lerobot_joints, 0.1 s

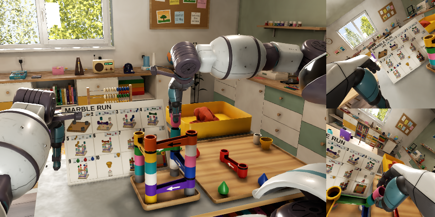R joints 151 21 -97 96 77 -98 102, 785 28 260, 0 1 -100, 87 -50 0, 29, tips 21 32 153, 34 81 154, 8 82 155. L joints 116 74 -62 101 81 -59 12, 808 445 205, 20 -6 -98, -94 26 -21, 119, tips 22 14 152, 30 -130 154, 6 -130 154. Torso joints 272. Camera -97 578 604, 83 -47 -29, -49 -87 1
{"right_j1.pos": 151.5, "right_j2.pos": 21.0, "right_j3.pos": -96.9, "right_j4.pos": 96.4, "right_j5.pos": 77.1, "right_j6.pos": -97.9, "right_j7.pos": 101.7, "right_grip.pos": 24, "right_thumb_x.pos": 21.5, "right_thumb_y.pos": 32.3, "right_thumb_z.pos": 153.0, "right_index_x.pos": 33.8, "right_index_y.pos": 80.8, "right_index_z.pos": 154.4, "right_middle_x.pos": 8.5, "right_middle_y.pos": 82.3, "right_middle_z.pos": 154.8, "left_j1.pos": 115.8, "left_j2.pos": 73.7, "left_j3.pos": -62.4, "left_j4.pos": 100.6, "left_j5.pos": 80.8, "left_j6.pos": -59.4, "left_j7.pos": 12.1, "left_grip.pos": 100, "left_thumb_x.pos": 21.5, "left_thumb_y.pos": 13.6, "left_thumb_z.pos": 151.9, "left_index_x.pos": 29.9, "left_index_y.pos": -129.6, "left_index_z.pos": 153.6, "left_middle_x.pos": 5.8, "left_middle_y.pos": -130.1, "left_middle_z.pos": 154.5, "t1.pos": 272.2}

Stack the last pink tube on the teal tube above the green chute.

{"right_j1.pos": 151.0, "right_j2.pos": 21.1, "right_j3.pos": -97.4, "right_j4.pos": 97.0, "right_j5.pos": 76.7, "right_j6.pos": -97.4, "right_j7.pos": 102.4, "right_grip.pos": 12, "right_thumb_x.pos": 22.4, "right_thumb_y.pos": 43.6, "right_thumb_z.pos": 151.0, "right_index_x.pos": 33.1, "right_index_y.pos": 76.4, "right_index_z.pos": 153.3, "right_middle_x.pos": 8.2, "right_middle_y.pos": 75.3, "right_middle_z.pos": 152.6, "left_j1.pos": 115.9, "left_j2.pos": 73.7, "left_j3.pos": -62.3, "left_j4.pos": 100.6, "left_j5.pos": 80.8, "left_j6.pos": -59.5, "left_j7.pos": 12.1, "left_grip.pos": 100, "left_thumb_x.pos": 21.5, "left_thumb_y.pos": 13.6, "left_thumb_z.pos": 151.9, "left_index_x.pos": 29.9, "left_index_y.pos": -129.6, "left_index_z.pos": 153.6, "left_middle_x.pos": 5.8, "left_middle_y.pos": -130.1, "left_middle_z.pos": 154.5, "t1.pos": 271.7}
